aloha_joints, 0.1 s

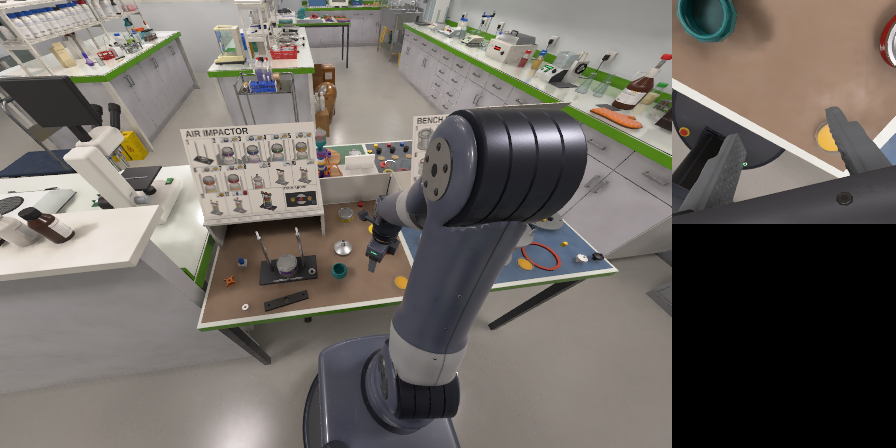R joints 5 23 114 1 44 -56, 382 -25 144, 0 1 -100, 77 -63 -1, 68. Torso joints 528. Base. Head -6 49. Camera 18 145 751, 65 -7 -75, -11 -99 0
[0.086, 0.394, 1.984, 0.013, 0.765, -0.979, 0.62, 0.528, 0.000, 0.000, 0.000, -0.106, 0.855]

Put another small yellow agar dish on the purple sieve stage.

[0.235, 0.429, 2.009, 0.001, 0.705, -1.120, 0.62, 0.528, 0.000, 0.000, 0.000, -0.106, 0.855]
